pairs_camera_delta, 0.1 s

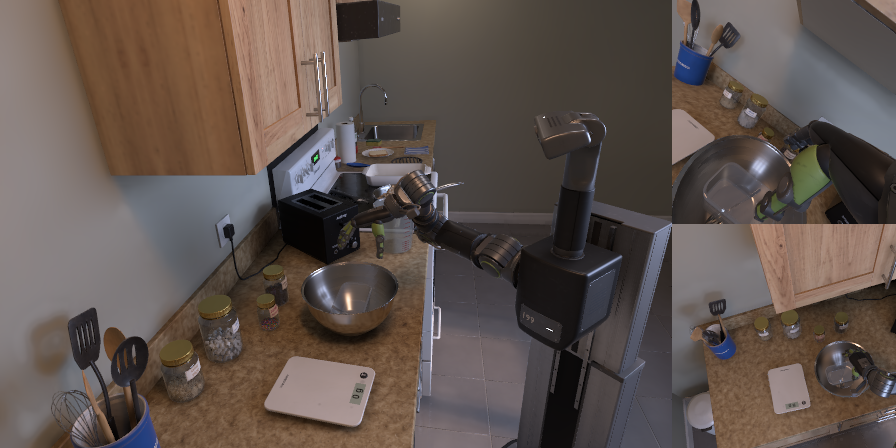R 61 63 1114, -17 94 30, -96 -23 14, 83, tips 16 -2 113, 25 97 111, 7 102 114, -11 102 110, -29 97 91. Camera 756, -7 -91 -41

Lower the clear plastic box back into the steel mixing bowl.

position x=+13 y=-13 z=-6 rotation rx=+4.5 ry=-0.7 rz=+4.0 thumb thumb_x=+0 thumb_y=+0 thumb_z=+0 index index_x=+0 index_y=+3 index_z=-1 middle middle_x=+0 middle_y=+0 middle_z=+0 ring ring_x=+0 ring_y=+0 ring_z=+0 little little_x=+0 little_y=+0 little_z=+0
